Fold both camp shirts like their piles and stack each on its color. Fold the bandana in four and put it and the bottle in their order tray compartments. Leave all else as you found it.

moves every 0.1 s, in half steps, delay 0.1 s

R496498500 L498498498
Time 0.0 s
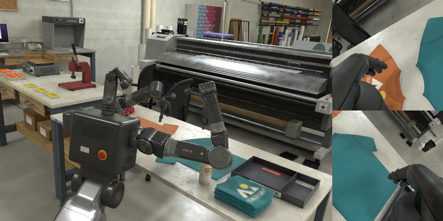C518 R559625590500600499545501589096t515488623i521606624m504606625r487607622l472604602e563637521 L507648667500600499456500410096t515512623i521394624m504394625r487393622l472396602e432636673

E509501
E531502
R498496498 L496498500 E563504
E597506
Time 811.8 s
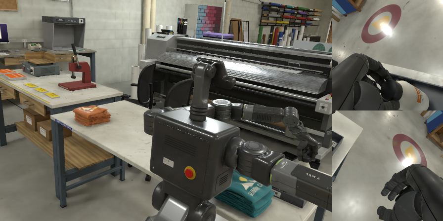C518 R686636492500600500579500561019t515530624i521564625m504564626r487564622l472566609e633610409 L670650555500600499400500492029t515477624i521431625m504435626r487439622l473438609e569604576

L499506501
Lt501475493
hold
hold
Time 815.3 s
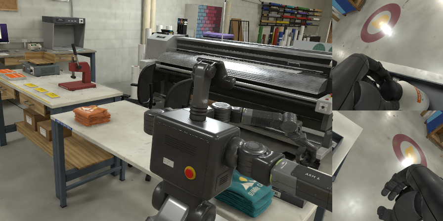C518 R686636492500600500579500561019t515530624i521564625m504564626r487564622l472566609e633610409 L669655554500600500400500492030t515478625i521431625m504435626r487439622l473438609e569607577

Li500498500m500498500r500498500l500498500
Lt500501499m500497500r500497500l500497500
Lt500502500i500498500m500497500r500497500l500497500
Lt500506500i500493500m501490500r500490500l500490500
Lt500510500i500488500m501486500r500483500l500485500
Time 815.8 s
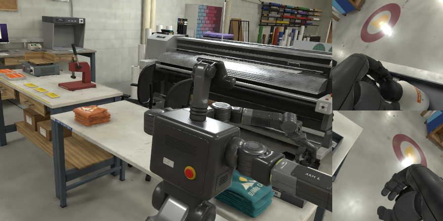C518 R686636492500600500579500561019t515530624i521564625m504564626r487564622l472566609e633610409 L669655555500600500400500492036t515481624i521428626m504431626r487436622l472434609e569607577

Lt500512500i500485500m500484499r500479500l499481501
Lt500508500i500491500r500487500l501487500
Lr500493499
Ll501497499
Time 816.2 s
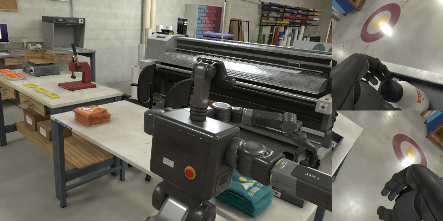C518 R686636492500600500579500561019t515530624i521564625m504564626r487564622l472566609e633610409 L669655554500600500400500492064t514493625i521413626m504414625r487415622l473414610e569607577

hold
hold
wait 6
L496484501
L497466503
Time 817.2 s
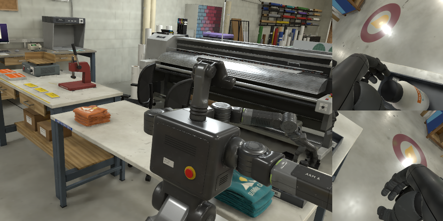C518 R686636492500600500579500561019t515530624i521564625m504564626r487564622l472566609e633610409 L669655555500600500400500492065t514494625i521413626m504414625r487413621l473411609e569607577

L499444501
L497432500
L494430500
L487434504499498501500
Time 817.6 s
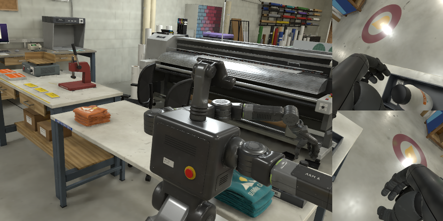C518 R686636492500600500579500561019t515530624i521564625m504564626r487564622l472566609e633610409 L669644555500600500400500492065t514494625i521413626m504414625r487413621l473411609e569601576

L470444514499496501500
L448452529500492500500e471464554
L429460541500492500500e451466577
L417468546500492500500e447470581
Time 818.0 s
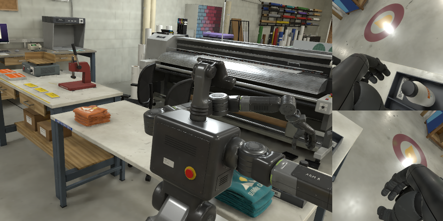C518 R686636492500600500579500561019t515530624i521564625m504564626r487564622l472566609e633610409 L661634559500600500401500488065t514494625i521413626m504414625r487413621l473411609e563595585

L420478543499494501500
L423490540500492503500
L429490538499492501500
L427494539499492501500
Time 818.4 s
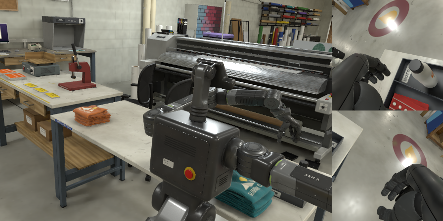C518 R686635492500600500579500561019t515530624i521564625m504564626r487564622l472566609e633611409 L647631567500600499402499483065t514494625i521413626m504414625r487413621l473411609e552592599

L427496542499492501500
L426496543501492501500e443490547
L429498543501492501500e441490543
L429498543500490500500e440492541
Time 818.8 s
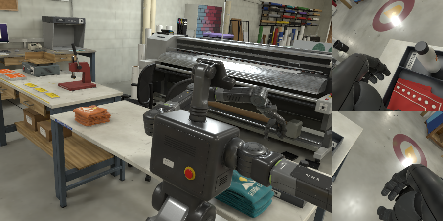C518 R686635492500600500579500561019t515530624i521564625m504564626r487564622l472566609e633610409 L633631575500600500403500477065t514494625i521413626m504414625r487413621l473411609e541591609

L430498545499490501500e440500538
L430494548499492501500e437498535
L430494548500492503500
L427494545501492501500
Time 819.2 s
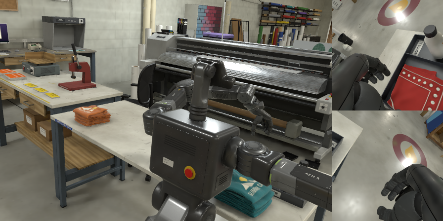C518 R686636492500600500579500561019t515530624i521564625m504564626r487564622l472566609e633610409 L620631584499600499404499471065t514494625i521413626m504414625r487413621l473411609e528591616

L426494543500492500500
L426496543500492500500
L426498543499492501500
L427498545500490500500e427500518
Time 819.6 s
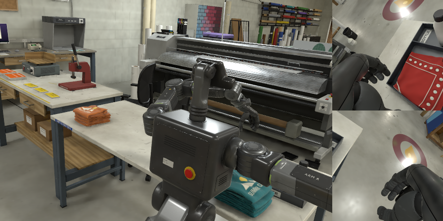C518 R686635492500600500579500561019t515530624i521564625m504564626r487564622l472566609e633610409 L606630592500600499406499466065t514494625i521413626m504414625r487413621l473411609e514592622

L427498545500490500500
L427498545501492501500
L426500543500492503500
L427498542499490501500
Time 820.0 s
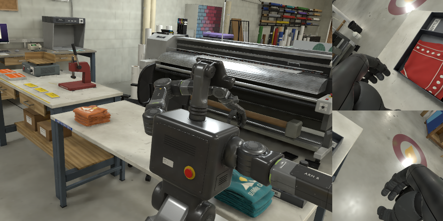C518 R686636492500600500579500561019t515530624i521564625m504564626r487564622l472566609e633610409 L592630600499600499408499460065t514494625i521413626m504414625r487413621l473411609e499593624

L427496542500488500500
L427498542500486500500
L427500542500486500500e424504494
L427502539499486501500
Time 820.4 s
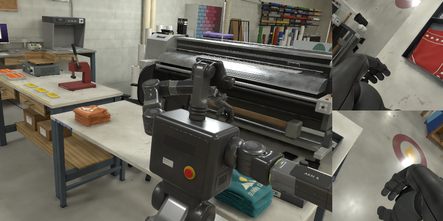C518 R686635492500600500579500561019t515530624i521564625m504564626r487564622l472566609e632609409 L579630608500600499412500452065t514494625i521413626m504414625r487413621l473411609e484596624

L427502539500486500500
L427504539501486501500
L427502539500486500500
L427502539499488501500
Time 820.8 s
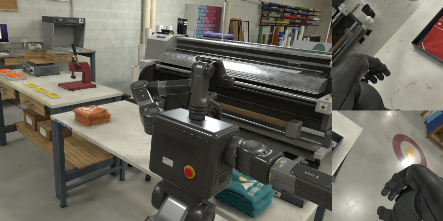C518 R686636492500600500579500561019t515530624i521564625m504564626r487564622l472566609e632609409 L565630615500600499417500445065t514494625i521413626m504414625r487413621l473411609e469598621

L426502538499486501500
L428500536501486501500
L428502536501486501500
L427504539500486500500
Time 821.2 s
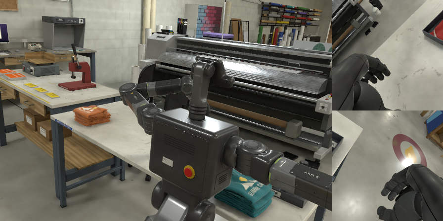C518 R686635492500600500579500561019t515530624i521564625m504564626r487564622l472566609e632609409 L551631622500600500422499437065t514494625i521413626m504414625r487413621l473411609e456601616

L427506539500486500500
L427506539500486500500
L426506540500486500500
L425506539500486500500
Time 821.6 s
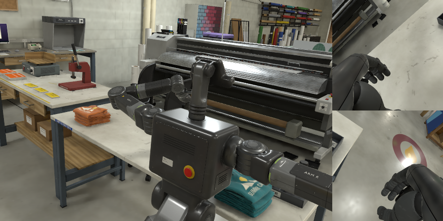C518 R686635492500600500579500561019t515530624i521564625m504564626r487564622l472566609e632609409 L537632629500600499428500430065t514494625i521413626m504414625r487413621l473411609e443605608

L429506538500488500500
L435506535499488501500
L451506529499490501500e472516472
L466504522
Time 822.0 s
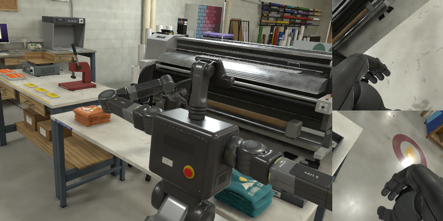C518 R685635492500600500579500561019t515530624i521564625m504564626r487564622l472566609e632609409 L524633635500600499434499425065t514494625i521413626m504414625r487413621l473411609e435608600

L482502513501496501500
hold
hold
hold
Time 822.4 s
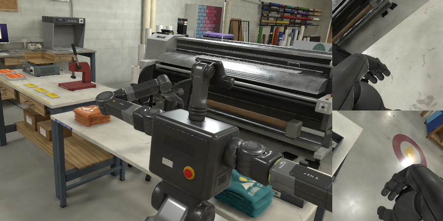C518 R686635492500600500579500561019t515530624i521564625m504564626r487564622l472566609e633610409 L522633636500600500435499424065t514494625i521413626m504414625r487413621l473411609e434609599

hold
hold
L503500503
L506502503
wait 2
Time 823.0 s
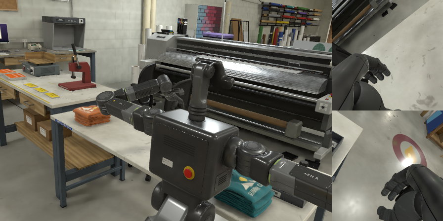C518 R686635492500600500579500561019t515530624i521564625m504564626r487564622l472566609e633610409 L522634637500600499435499424065t514494625i521413626m504414625r487413621l473411609e434609600

hold
R500496500t500496500i500504500m500504499r500504500l500504500 L501492501501500499500t501503500i500496500m500496500r500496500l500497499
R500492500501500499500t500491500i500509500m500509499r500509500l500509500 L501482501503500497500t501509500i500490500m500490500r500490500l499492497
R499486501t500486500i500514500m500514500r500511500l500513500 L503468503506500495500t500514500i500486500m500485500r500489500l499489495
R497482500502500496500t500483500i500516500m500517500r501513500l501513500 L504460502507500493500t500515498i500486498m500485500r500485500l499488494
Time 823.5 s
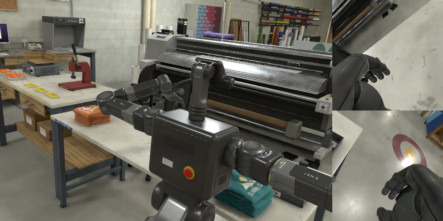C518 R685635492501600500579499561031t515524624i521570625m504570625r487571622l472573609e632610409 L522632637501600501435501424079t515500625i521406626m504406625r487406621l472406607e434609600

R497478500502500496500t500482500i500517500m500517500r500515500l501514500 L507454502509500492500l500493496
R497478500503500494500t500482500i500517500m500517500r500518500l500514498 L508450503508500490500l500496498
R497478500t500482500i500517500m500517500r500520500l500513496 L508448506509502489500
R499476499503500497500t500483499i500513500m500517500r500516500l500510496 L508446506510502491500t500501500
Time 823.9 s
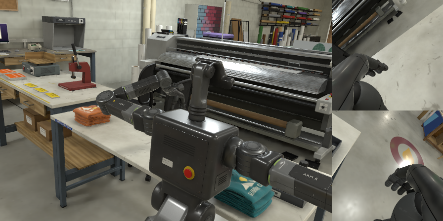C518 R685631491504600502579496561076t515501624i521592626m504592625r487591622l473592608e632610408 L524623637507600506436509424096t515511623i521399626m504394625r487394621l472396602e435608600

R499476499503500497500l500508496 L508448506510500491500
R499476499504500496500i500505499r500506499l499507496 L508450503510500491500
R497478500 L507452505509500492500
R497480500502500496500 L506456503509500492500
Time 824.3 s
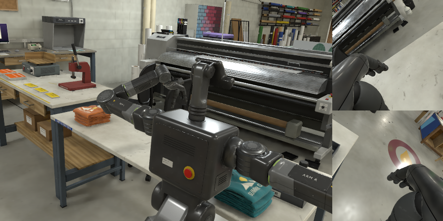C518 R684626491506600504579493561096t515488623i521604625m504606625r487605622l473600604e631610408 L525613638513598513436518425096t515512623i521399626m504394625r487394621l472396602e436607601

R499484501502500496500r500501500 L506464503507500493500
R501488501 L506476503
L504486504503500497500
hold
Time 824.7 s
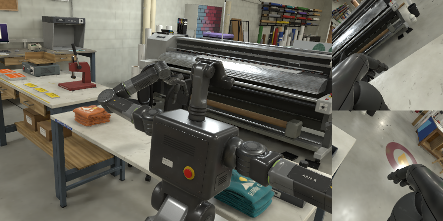C518 R684623491508600505579490561096t515488623i521605625m504606625r487607621l473601604e631610408 L526607639516597517437524426096t515512623i521399626m504394625r487394621l472396602e437606602

R500500503
hold
hold
hold
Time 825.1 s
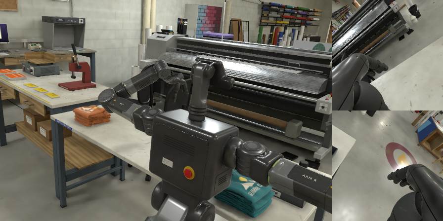C518 R684623491508600505579490561096t515488623i521605625m504606625r487607621l473601604e631610408 L526606639517597518437525426096t515512623i521399626m504394625r487394621l472396602e437606602

hold
R501500504
R503500506
hold
R503500503
hold
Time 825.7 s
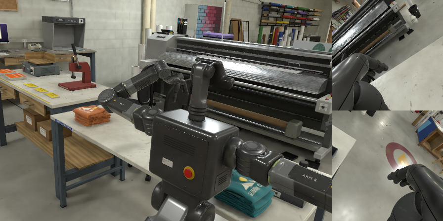C518 R684623491508600505579490561096t515488623i521605625m504606625r487607621l473601604e632610408 L526606639517597518437525426096t515512623i521399626m504394625r487394621l472396602e437606602

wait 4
E501500
E518497
E547491
E583484
E611478
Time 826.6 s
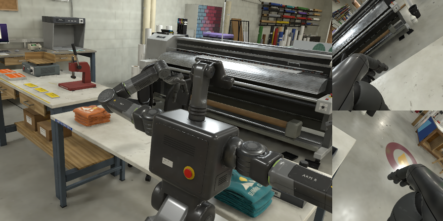C518 R684623491508600505579490561096t515488623i521605625m504606625r487607621l472601604e632610408 L526606639517597518437525426096t515512623i521399626m504394625r487394621l472396602e437606602

E624475
E620476
E596481
E561488
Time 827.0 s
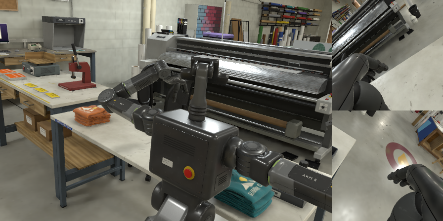C518 R684623491508600505579490561096t515488623i521605625m504606625r487607621l472602604e632610408 L526606639517597518437525426096t515512623i521399626m504394625r487394621l472396602e437606602

hold
hold
hold
hold
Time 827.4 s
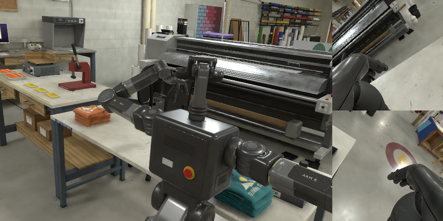C518 R684623491508600505579490561096t515488623i521605625m504606625r487607621l472602604e632610408 L526606639517597518437525426096t515512623i521399626m504394625r487394621l472396602e437606602

hold
hold
hold
hold
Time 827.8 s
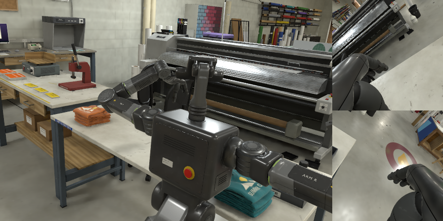C518 R684623491508600505579490561096t515488623i521605625m504606625r487607621l472602604e632610408 L526606639517597518437525426096t515512623i521399626m504394625r487394621l472396602e437606602

hold
hold
hold
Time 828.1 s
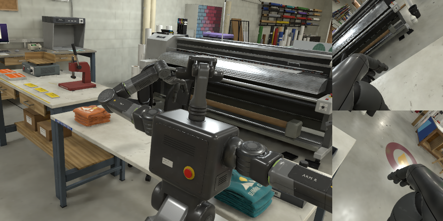C518 R684623491508600505579490561096t515488623i521605625m504606625r487607621l472602604e632610408 L526606639517597518437525426096t515512623i521399626m504394625r487394621l472396602e437606602

hold
hold
hold
hold
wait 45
done
